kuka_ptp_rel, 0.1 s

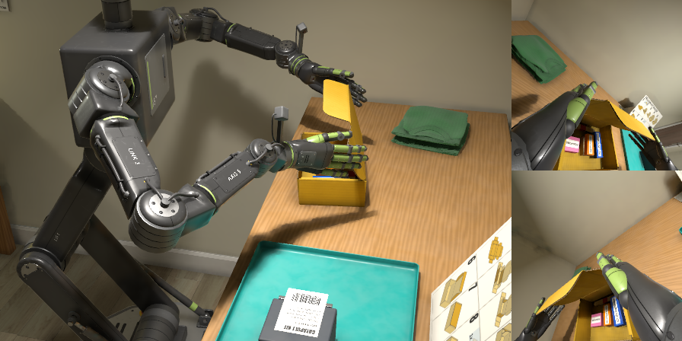R joints 54 51 -73 119 13 -23 150, 485 -19 1035, 11 98 -13, 96 -14 -22, 30, tips 55 104 74, 27 143 97, 4 153 102, -18 145 98, -40 123 85. L joints 20 74 -33 107 142 -22 22, 485 236 1036, 11 -98 -14, -96 -14 22, 30, tips 56 -104 75, 27 -144 96, 4 -153 102, -18 -147 94, -40 -122 86. Torso joints 443. Base. Camera 528 -1366 1732, -13 85 -50, 99 14 -2

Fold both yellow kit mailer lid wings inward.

R: PTP_REL {A1 -0.39, A2 -0.15, A3 0.22, A4 0.31, A5 -0.32, A6 -0.38, A7 0.05}
R: GRIP(29.4)
R: SET_ring({ring_x -0.5, ring_y 0.9, ring_z -1.0})
L: PTP_REL {A1 -0.29, A2 0.15, A3 0.02, A4 0.49, A5 -0.02, A6 0.43, A7 0.03}
